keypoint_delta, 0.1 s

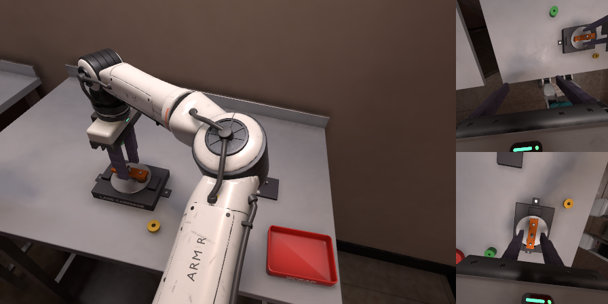R -194 509 419, 0 100 0, -20 0 -98, 44. L -472 324 363, 0 100 0, 98 0 -21, 128. Base. Camera 1470, 7 72 69, 99 -10 0

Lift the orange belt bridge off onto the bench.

R500508500500499500500499500 L500500500 B500500500
